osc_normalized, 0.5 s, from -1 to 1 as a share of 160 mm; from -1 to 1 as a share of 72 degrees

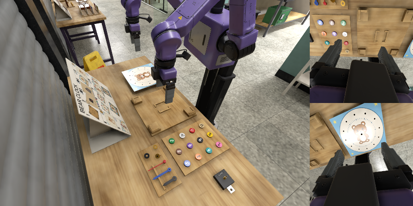R 481 -91 255, 0 0 -100, 0 -100 0, 94. L 469 335 250, 0 0 -100, 0 -100 0, 92. Base. Camera 636 739 646, -21 -65 -73, -95 32 -2

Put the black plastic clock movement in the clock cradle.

[0.000, 0.000, 0.000, 0.000, 0.000, 0.000, -1.00, -0.248, 0.554, -0.328, -0.002, 0.001, 0.038, -0.66, 0.000, 0.000, 0.000]
